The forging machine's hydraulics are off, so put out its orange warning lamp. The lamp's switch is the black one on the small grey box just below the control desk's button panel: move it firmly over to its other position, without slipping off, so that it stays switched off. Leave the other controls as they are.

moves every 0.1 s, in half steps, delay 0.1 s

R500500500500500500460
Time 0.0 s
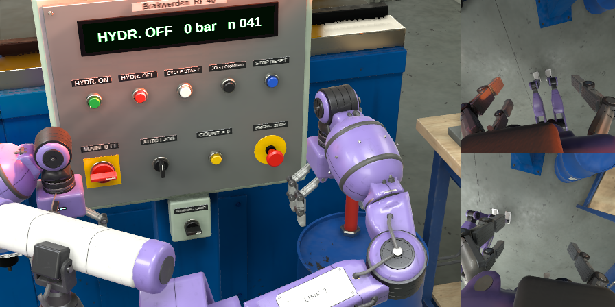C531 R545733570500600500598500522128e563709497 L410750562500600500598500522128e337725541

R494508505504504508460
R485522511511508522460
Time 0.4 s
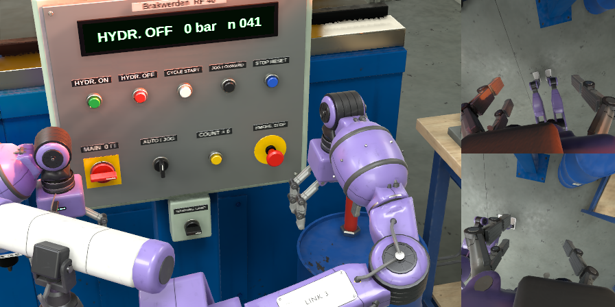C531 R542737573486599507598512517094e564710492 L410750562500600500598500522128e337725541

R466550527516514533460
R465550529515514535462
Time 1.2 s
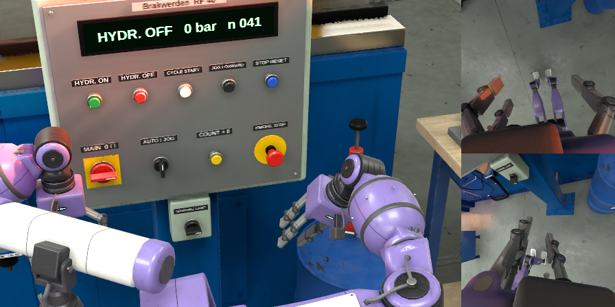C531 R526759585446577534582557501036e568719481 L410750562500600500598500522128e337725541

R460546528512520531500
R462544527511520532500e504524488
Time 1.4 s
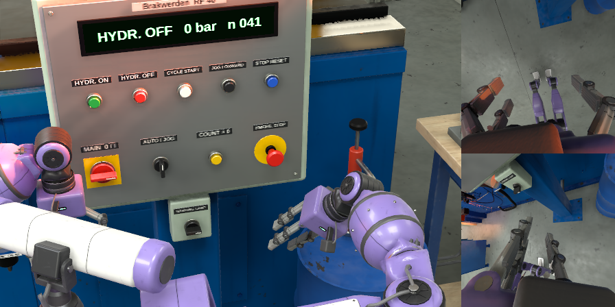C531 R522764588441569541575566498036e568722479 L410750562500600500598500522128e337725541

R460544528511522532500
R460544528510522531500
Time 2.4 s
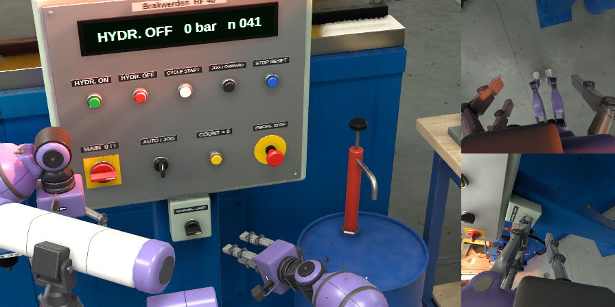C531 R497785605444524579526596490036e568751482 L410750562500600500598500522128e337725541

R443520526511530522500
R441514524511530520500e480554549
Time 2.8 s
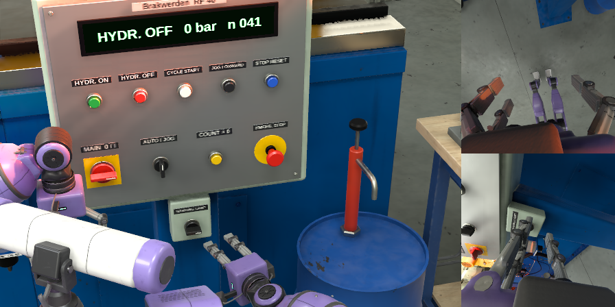C531 R485789610462509592509599494036e563764492 L410750562500600500598500522128e337725541

R455496515510528514500
R461494509507522510500
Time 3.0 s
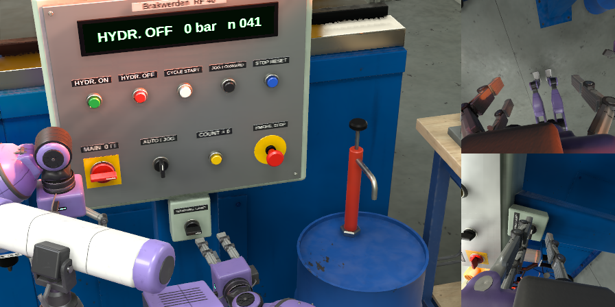C531 R480788612472503596502600498036e559773497 L410750562500600500598500522128e337725541

R475494507505514506500
R489496502
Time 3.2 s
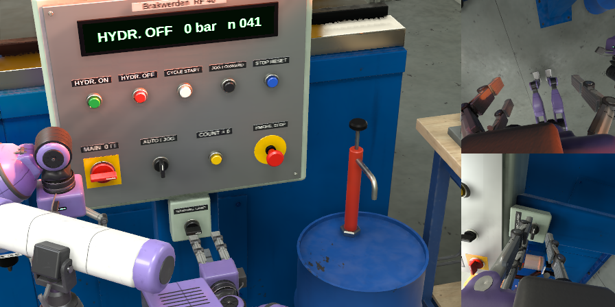C531 R477788613478500598500600500036e555779499 L410750562500600500598500522128e337725541

hold
hold
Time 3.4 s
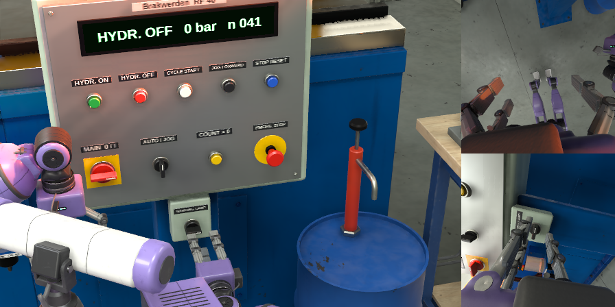C531 R477787613478500598500600500036e555779499 L410750562500600500598500522128e337725541

R499498504
R494492523
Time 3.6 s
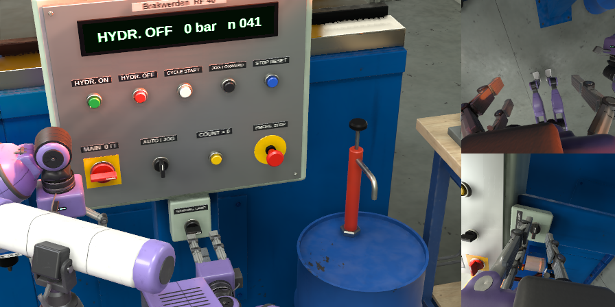C531 R477787613478500598500600500036e555779500 L410750562500600500598500522128e337725541

R488486541
R487490547
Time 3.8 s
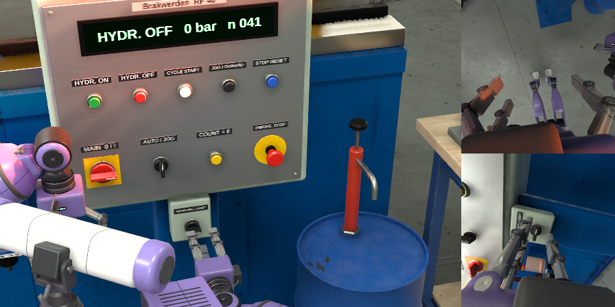C531 R475786618478500598500600500036e554779504 L410750562500600500598500522128e337725541

R490496542500500500475
R495500528
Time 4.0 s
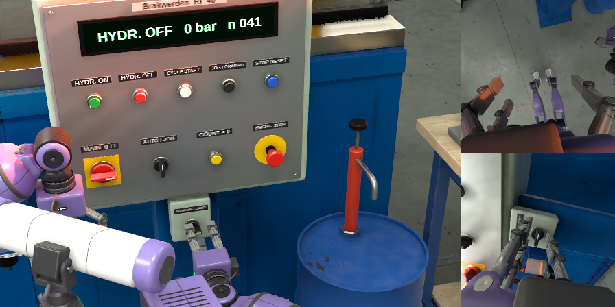C531 R474785622478500598500600500036e552779508 L410750562500600500598500522128e337725541

R497500515
hold
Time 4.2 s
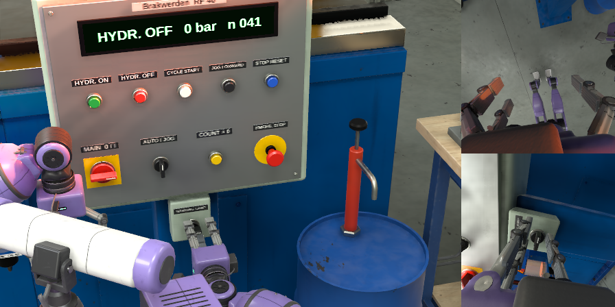C531 R474785624478500598500600500036e551780509 L410750562500600500598500522128e337725541

hold
R500500500
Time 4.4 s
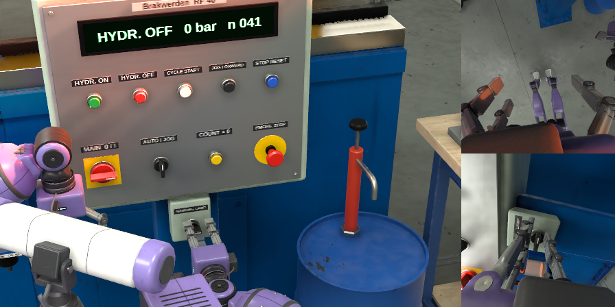C531 R474785624478500598500600500012e551780509 L410750562500600500598500522128e337725541

hold
hold
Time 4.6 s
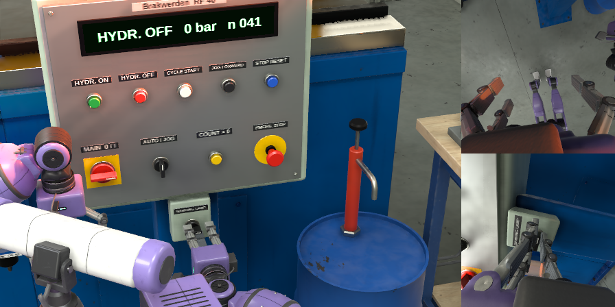C531 R474785624478500598500600500011e551780509 L410750562500600500598500522128e337725541

hold
R500498500504500483500
R500496500508500469500
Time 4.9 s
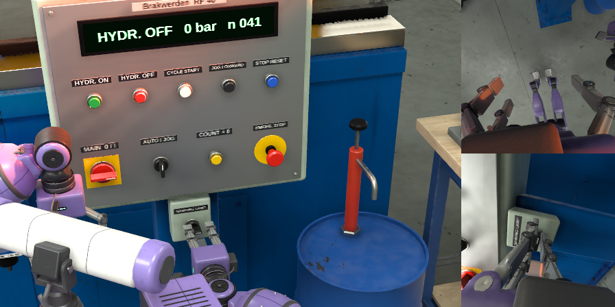C531 R474785624478500598505600501011e551778510 L410750562500600500598500522128e337725541

R500494500508500464500
R500494500508500461500
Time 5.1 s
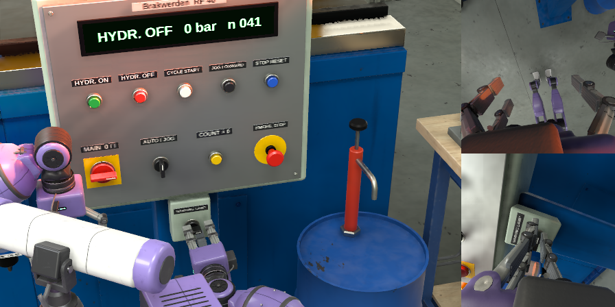C531 R474785624478500598518598504011e552775512 L410750562500600500598500522128e337725541

R500494500508500461497
R499494502509498463500
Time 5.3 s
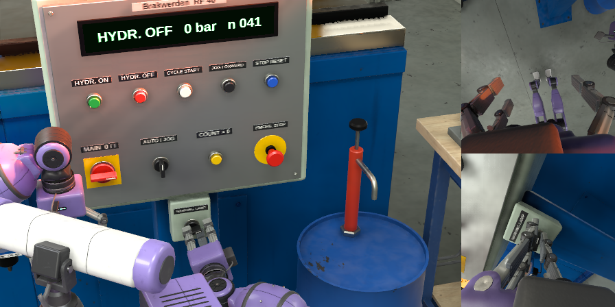C531 R474784624478500598533594507011e553770514 L410750562500600500598500522128e337725541

R497494500509498463503
R497496500508500464500
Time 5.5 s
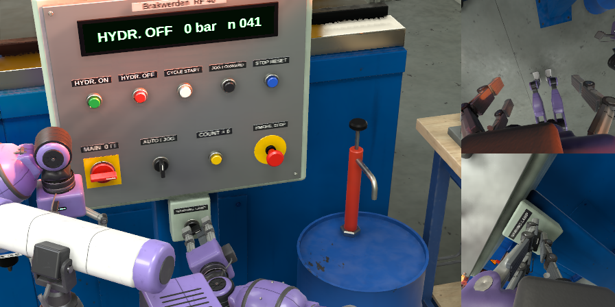C531 R473784625477500597546588511010e554767516 L410750562500600500598500522128e337725541

R496496499508500464500
R496496499509500463500
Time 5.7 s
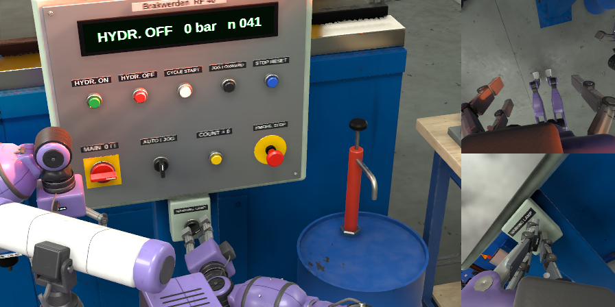C531 R473783624478500597558581513012e554764517 L410750562500600500598500522128e337725541

R496496499509500463500
R496496499508500464496
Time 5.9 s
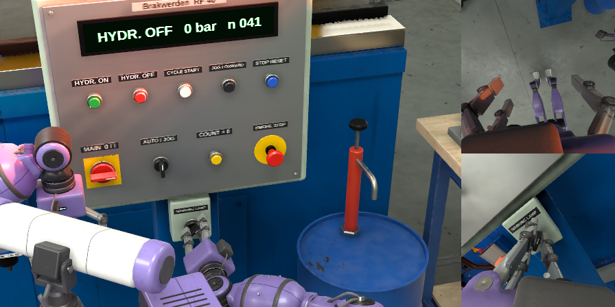C531 R473783624478500598569571516014e554762519 L410750562500600500598500522128e337725541

R496496499508500464500
R496496499508500464500
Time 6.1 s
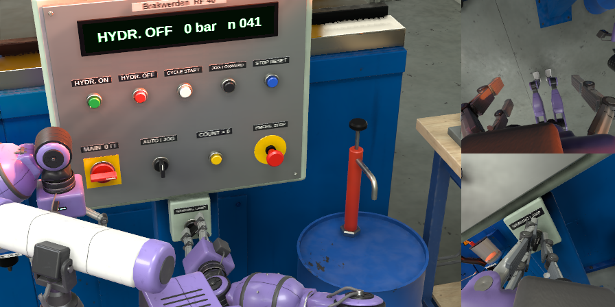C531 R472783624478500598578560517014e554760520 L410750562500600500598500522128e337725541

R496496499508498464500
R496498499508498464500
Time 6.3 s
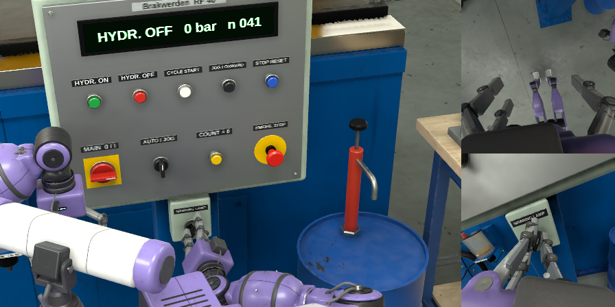C531 R472782624478500598585548519010e554758521 L410750562500600500598500522128e337725541

R496498499509500463500
R494498498509500463500
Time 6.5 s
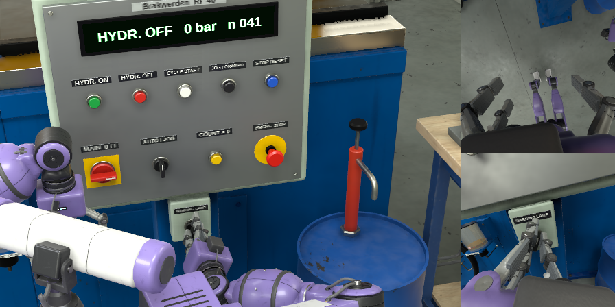C531 R472782624478500598591535521010e554756523 L410750562500600500598500522128e337725541

R494498498508500464500
R496498499508500464500
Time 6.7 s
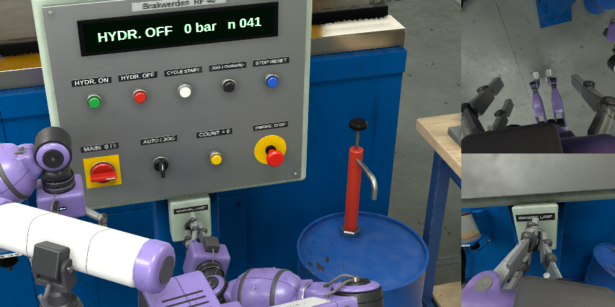C531 R471782624478500598595521522010e554755524 L410750562500600500598500522128e337725541

R496500499508500464500
R497500498507500466500
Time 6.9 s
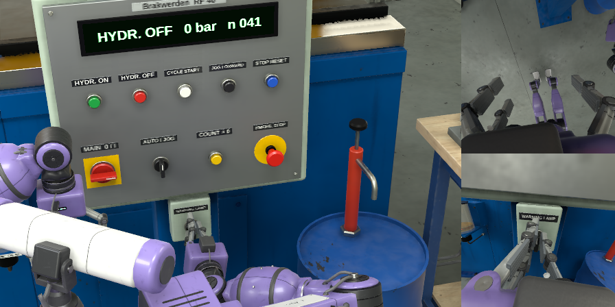C531 R471782624478499598597506522010e553754525 L410750562500600500598500522128e337725541

R498500499503500478500
hold
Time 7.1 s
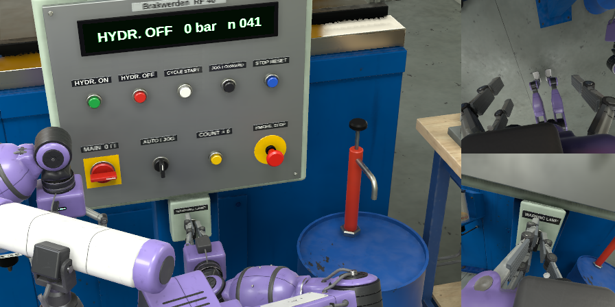C531 R470782624478500598598497522011e553753525 L410750562500600500598500522128e337725541

hold
R500500500500498500514
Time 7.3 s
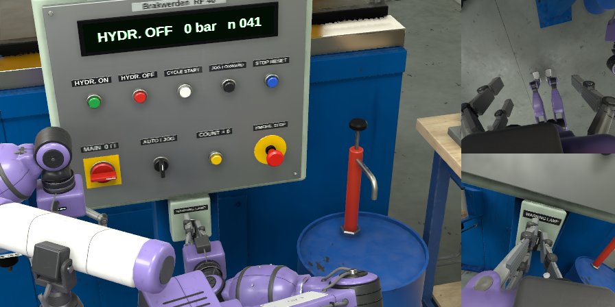C531 R470782624478500598598497522011e553753525 L410750562500600500598500522128e337725541

hold
hold
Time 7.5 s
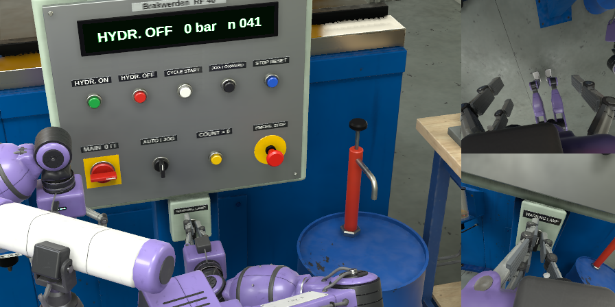C531 R470782624477500597597497523011e553752525 L410750562500600500598500522128e337725541

hold
hold
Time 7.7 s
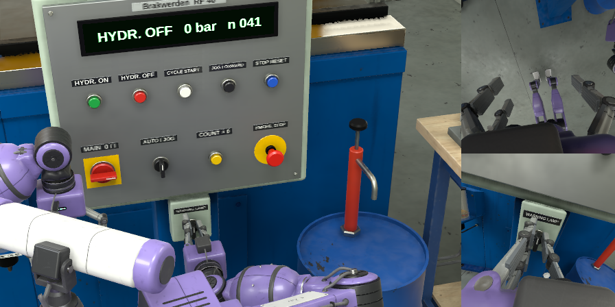C531 R470782624477500597597497523026e553752525 L410750562500600500598500522128e337725541

hold
R501500496500500500520
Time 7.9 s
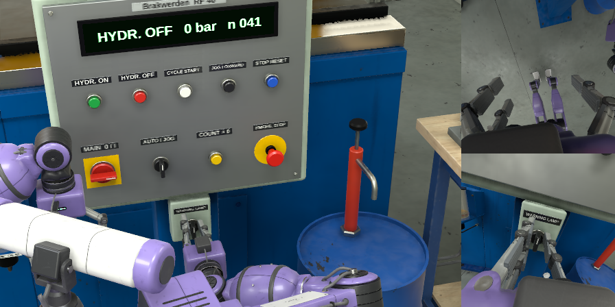C531 R470782624477500597597497523025e553752525 L410750562500600500598500522128e337725541

R505500476
R510500451
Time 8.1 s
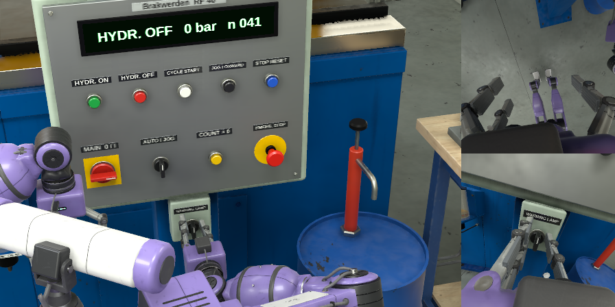C531 R471782622477500597597497523046e554751524 L410750562500600500598500522128e337725541

R518498427
R521500412
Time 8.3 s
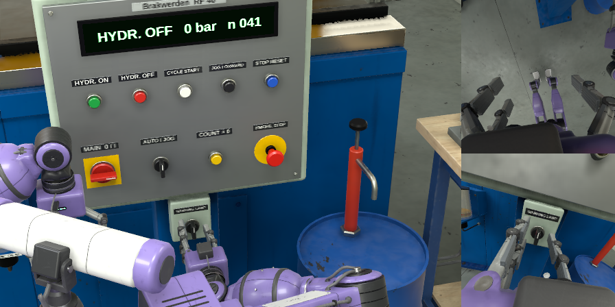C531 R473782614477500597597497523045e556747521 L410750562500600500598500522128e337725541

R521500412
R517500424
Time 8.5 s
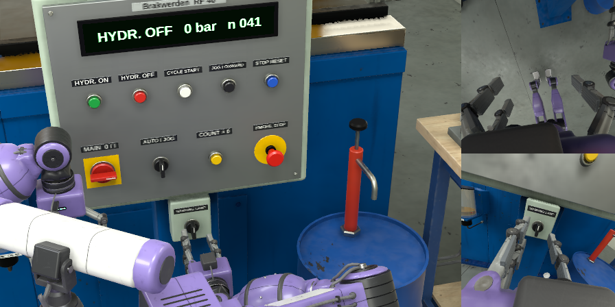C531 R475782604477501597597497523045e559742518 L410750562500600500598500522128e337725541

R510500455
hold
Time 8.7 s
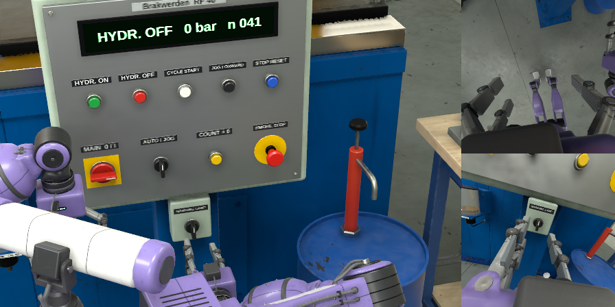C531 R476782598477500597597497523045e560739516 L410750562500600500598500522128e337725541

R500500500
hold
